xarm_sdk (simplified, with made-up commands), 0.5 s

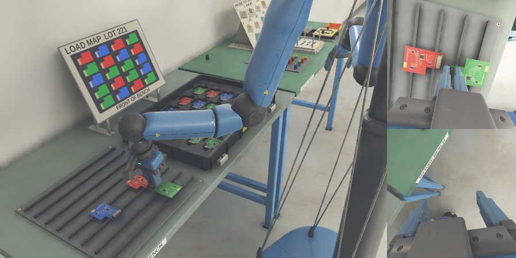R 341 -473 114, 39 -20 -90, -45 -89 0, 94. L 270 555 51, 9 -24 -97, -94 -34 0, 10. Base. Camera -486 962 729, 69 -51 -51, -62 -79 -4
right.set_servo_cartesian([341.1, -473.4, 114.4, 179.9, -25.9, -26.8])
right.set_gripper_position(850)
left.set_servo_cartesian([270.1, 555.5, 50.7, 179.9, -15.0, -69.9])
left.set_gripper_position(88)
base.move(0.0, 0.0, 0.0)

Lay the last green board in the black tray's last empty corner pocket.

right.set_servo_cartesian([341.2, -473.6, 114.2, 179.9, -25.9, -26.8])
left.set_servo_cartesian([300.1, 470.4, 100.1, 181.9, -15.3, -56.2])
left.set_gripper_position(0)
base.move(-0.1, -0.1, 0.0)
